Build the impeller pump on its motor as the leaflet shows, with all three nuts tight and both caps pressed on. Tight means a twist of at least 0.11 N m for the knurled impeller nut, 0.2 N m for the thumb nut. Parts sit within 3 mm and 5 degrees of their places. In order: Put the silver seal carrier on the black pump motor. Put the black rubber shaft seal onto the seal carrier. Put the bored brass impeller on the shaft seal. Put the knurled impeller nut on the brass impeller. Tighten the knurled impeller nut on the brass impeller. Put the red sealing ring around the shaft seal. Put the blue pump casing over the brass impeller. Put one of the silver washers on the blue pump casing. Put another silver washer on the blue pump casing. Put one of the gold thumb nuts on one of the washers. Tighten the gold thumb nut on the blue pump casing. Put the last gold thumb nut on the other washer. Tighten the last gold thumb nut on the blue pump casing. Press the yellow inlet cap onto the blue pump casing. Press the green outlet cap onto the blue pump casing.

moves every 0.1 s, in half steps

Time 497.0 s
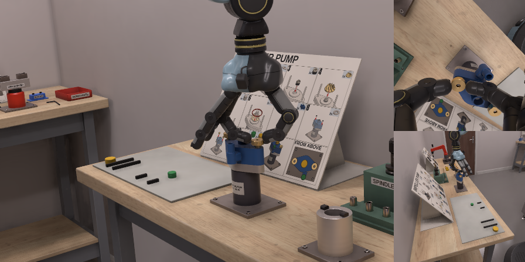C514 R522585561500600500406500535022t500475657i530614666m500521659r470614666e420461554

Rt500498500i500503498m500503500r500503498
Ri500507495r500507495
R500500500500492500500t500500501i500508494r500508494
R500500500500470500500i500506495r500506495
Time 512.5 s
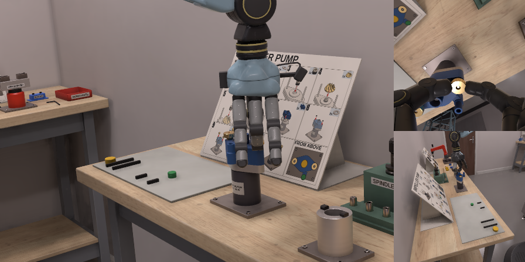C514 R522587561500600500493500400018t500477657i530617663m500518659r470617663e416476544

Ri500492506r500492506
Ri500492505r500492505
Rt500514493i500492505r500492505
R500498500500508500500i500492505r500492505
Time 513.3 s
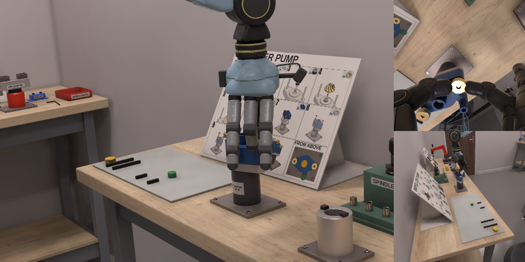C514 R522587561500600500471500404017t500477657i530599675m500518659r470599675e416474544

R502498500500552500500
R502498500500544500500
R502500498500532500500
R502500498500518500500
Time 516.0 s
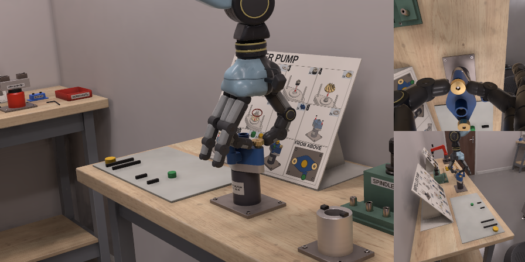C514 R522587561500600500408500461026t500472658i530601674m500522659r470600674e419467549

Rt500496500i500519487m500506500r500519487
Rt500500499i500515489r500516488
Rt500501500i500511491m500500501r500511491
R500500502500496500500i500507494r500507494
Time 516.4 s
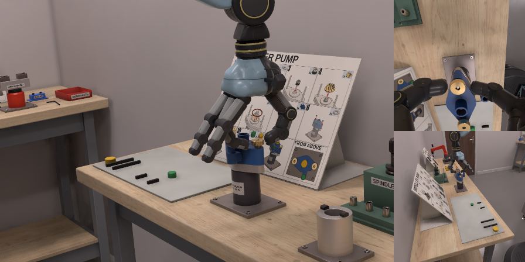C514 R522587561500600500408500461035t500469657i530620661m500528660r470620661e419467549

R500500502500482500500t500501501
R498500500500464500500r500502498
R498500500500444500500i500501499
R500500500500432500500r500501499
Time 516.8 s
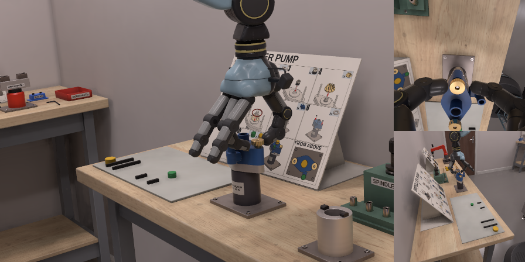C514 R522587561500600500420500440035t500470658i530624657m500528660r470624657e418469548

R502500500500426500500
R500500500500426500500i500501500
R500500500500426500500
R500500502500428500500
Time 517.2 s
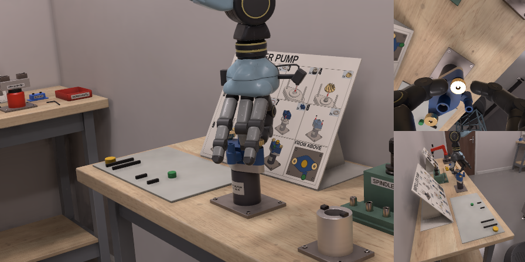C514 R522587561500600500463500407034t500470658i530625656m500528660r470624657e417473545

R500500502500444500500
R500500502500464500500
R498498500500482500500
hold
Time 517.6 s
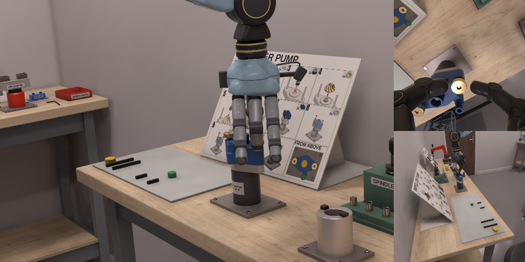C514 R522587561500600500493500400034t500470658i530625657m500528660r470624657e416475544

hold
R500500500
Rt500502500m500498500
Rt500505500m500495500
Rm500495500
Rt500504500m500495500
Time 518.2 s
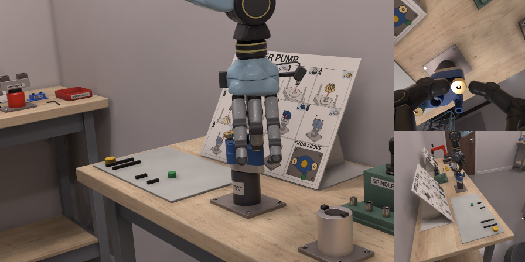C514 R522587561500600500493500400027t500473658i530625657m500524660r470624657e416475544

Rt500503500m500495500
Rt500503500m500495500
Rt500498500m500495500
Rt500501498i500499501m500495497r500499501
Rt500508495i500496504m500486492r500496504
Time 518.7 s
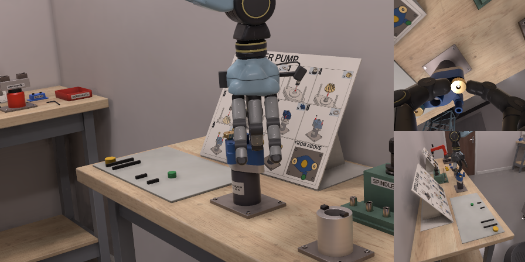C514 R522587561500600500493500400021t500475658i530625657m500519661r470624657e416475544

Rt500514492i500493506m500479487r500493506
Rt500514493i500492507m500478487r500492506
Rt500515493i500492506m500477487r500492506
Ri500492506r500492506
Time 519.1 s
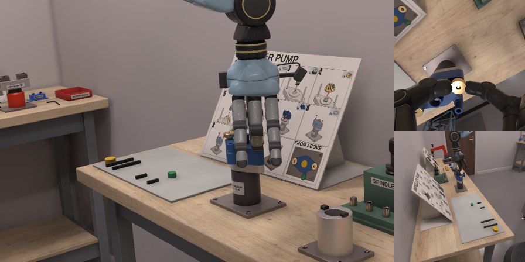C514 R522587561500600500493500400018t500477657i530616664m500518659r470616664e416475544

Ri500492506r500492505
Ri500492505r500492505
Rr500492505
Ri500497502r500492505
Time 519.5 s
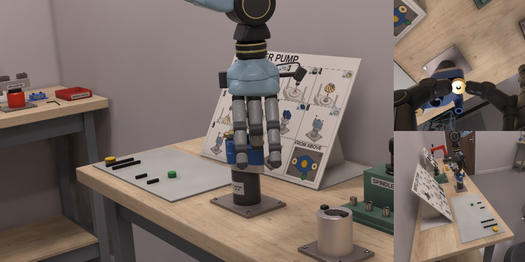C514 R522587561500600500493500400017t500477657i530606671m500518659r470606670e416475544

Ri500495503r500492505
R500496502r500492504
Ri500498501
Ri500499500
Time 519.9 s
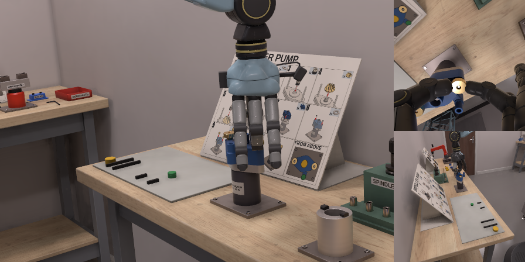C514 R522587561500600500493500400017t500477657i530602673m500518660r470596676e416475544

hold
Ri500498501r500498501
R500498500500506500500i500496502
R500498500500518500500
R500498500500532500500
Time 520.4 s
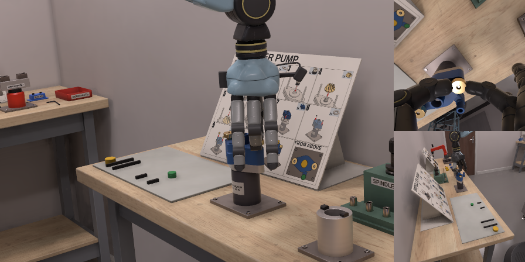C514 R522587561500600500484500401018t500477657i530598675m500518659r470594677e416475544

R500498500500544500500
R500498500500550500500
R504498500500552500500i500498500
R504498500500546500500
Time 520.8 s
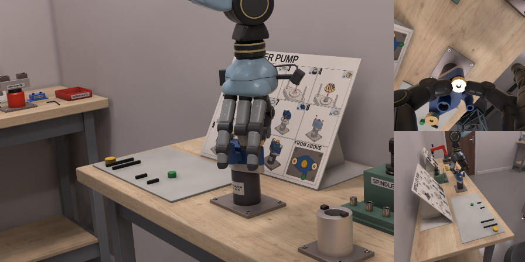C514 R522587561500600500452500412017t500477657i530596676m500518659r470594677e417472545

R504498498500534500500i500498501
R504498498500520500500
R506498495500510500500
hold
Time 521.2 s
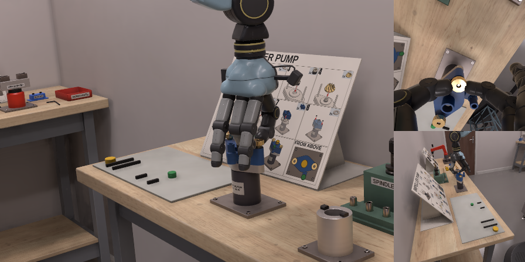C514 R522587562500600500442500419017t500477657i530595676m500518659r470594677e417471546

hold
Rt500511495m500482491
Rt500504498m500493497
Rt500499500m500499500
Rm500500499
Rt500499499m500500499
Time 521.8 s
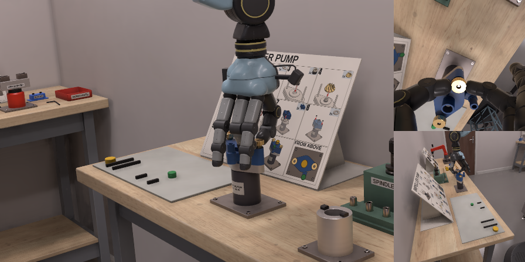C514 R522587561500600500441500419021t500475658i530595676m500520660r470594677e417471546

Rm500500499
Rt500497500m500502500
Rt500496500i500510495m500505500r500510495
Rt500496500i500517491m500506500r500517491
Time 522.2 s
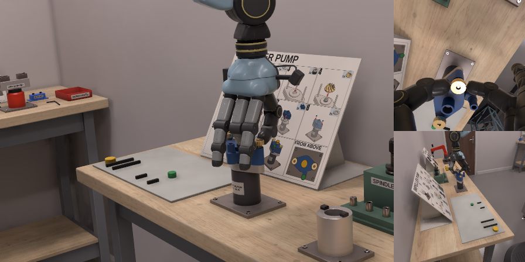C514 R522587561500600500441500419027t500473657i530600674m500523660r470599674e417471546

Rt500498500i500517490m500503500r500517490
Rt500501500i500514491r500516489
Ri500510492r500514489
Ri500510492r500511491
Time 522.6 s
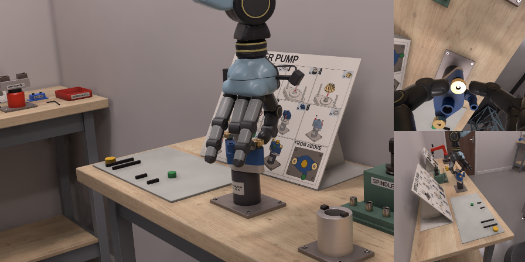C514 R522587561500600500441500419029t500472657i530618663m500525660r470620661e417471546

Ri500508493
hold
Rr500502499
Ri500503497
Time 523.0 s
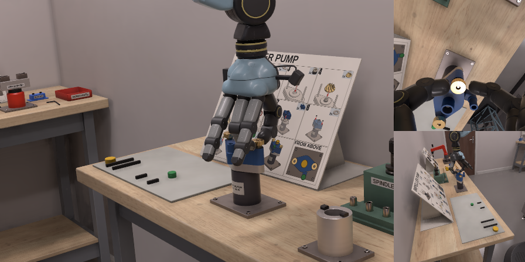C514 R522587561500600500441500419029t500473657i530621660m500525660r470625657e417471546

Ri500504496
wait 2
Rt500503500i500503497m500497500
Rt500505500m500495500
R498500502
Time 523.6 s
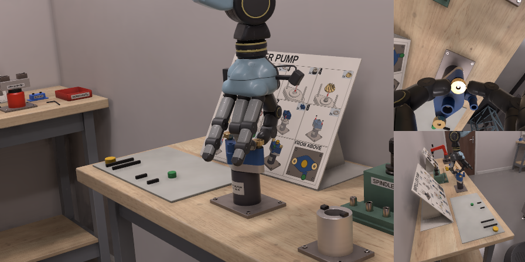C514 R522587561500600500441500419023t500475658i530621660m500522660r470625657e417471546

Rt500499500m500495500
Rm500495500
Rt500502499i500503497m500496498
R500500500t500509496i500500499m500488493r500496503
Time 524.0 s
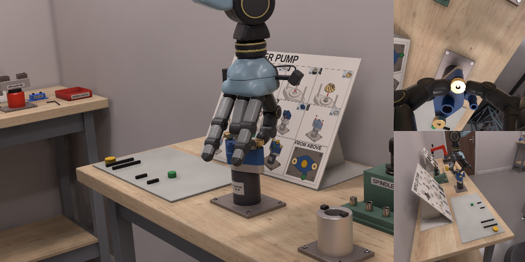C514 R522587561500600500441500419021t500475658i530620661m500519660r470625657e417471546

Rt500515493i500497503m500481488r500492506
Rt500515493i500494504m500479488r500493506
Rt500515493i500494504m500478488r500492506
Ri500493505r500492506
